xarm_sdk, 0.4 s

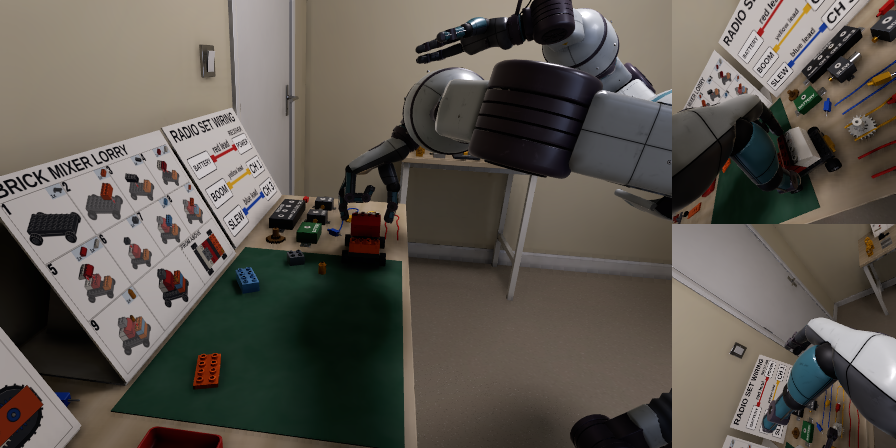R 482 -538 450, 97 7 -25, 1 -98 -22, 119, tips 21 -14 152, 30 130 154, 6 130 155. L 646 -366 95, 5 27 -96, -98 19 1, 50, tips 22 -10 153, 21 -106 155, 9 -55 92. Base. Camera 825 539 414, -11 -93 -35, -99 11 4
right.set_servo_cartesian([482.2, -538.4, 449.5, -138.6, -70.7, -39.0])
right.set_gripper_position(850)
right.move_thumb(21.3, -13.6, 151.9)
right.move_index(30.0, 129.6, 153.6)
right.move_middle(5.7, 130.2, 154.5)
left.set_servo_cartesian([646.4, -365.7, 95.4, 179.7, 15.8, -101.3])
left.set_gripper_position(359)
left.move_thumb(21.9, -9.8, 152.9)
left.move_index(21.4, -106.3, 154.6)
left.move_middle(9.0, -54.6, 92.2)
base.move(0.0, 0.0, 0.0)

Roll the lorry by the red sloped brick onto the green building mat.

right.set_servo_cartesian([482.1, -538.6, 449.8, -138.6, -70.7, -39.0])
left.set_servo_cartesian([646.7, -365.5, 92.5, 179.4, 16.1, -101.4])
left.move_thumb(21.8, -9.5, 152.9)
left.move_index(21.5, -106.5, 154.6)
left.move_middle(9.0, -54.6, 92.3)
base.move(-0.1, 0.0, 0.0)
